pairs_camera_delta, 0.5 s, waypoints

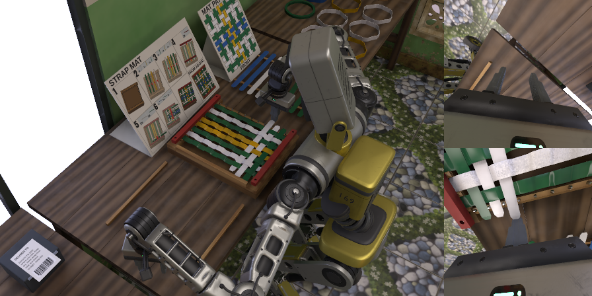R 185 -107 1619, 0 65 76, -82 -43 37, 0. L -180 307 1187, 0 65 76, -99 -8 7, 50. Base. Camera 1206, 0 -65 -76

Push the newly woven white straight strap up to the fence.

R: position x=-8 y=+9 z=-8 grip=+1 | base forward=+0 left=+0 turn_left=+0.0
